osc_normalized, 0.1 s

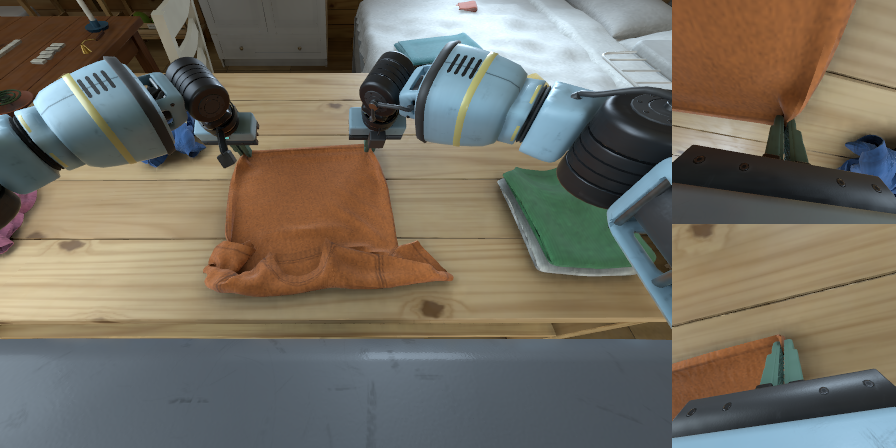R 681 -82 842, 37 0 -93, 1 -100 0, 4. L 664 219 841, 37 0 -93, 0 100 0, 4. Base. Head 0 58. Camera 194 0 1265, 53 0 -85, 0 -100 0

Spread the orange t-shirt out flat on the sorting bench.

[-0.033, 0.000, 0.106, 0.002, -0.014, 0.022, 1.00, -0.036, -0.006, 0.107, -0.003, -0.013, -0.029, 1.00, 0.000, 0.000, 0.000, 0.000, 0.000]
